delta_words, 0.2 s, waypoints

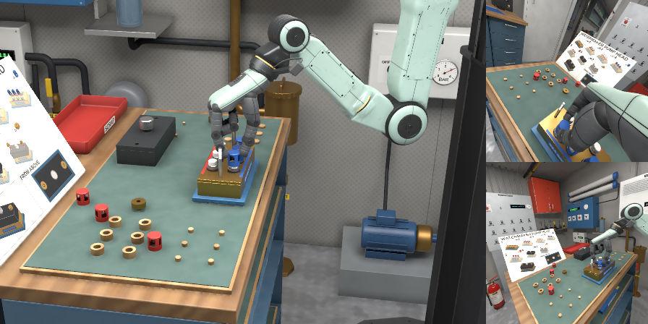R -15 609 1347, 2 98 -18, -98 -2 -21, 10, tips 20 36 149, 21 76 150, 8 54 76, -13 51 67. Base. Camera 720, 0 43 90, 100 -1 0

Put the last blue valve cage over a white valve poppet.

R down 8 close 10t501509497i501490497m500500501r500499501
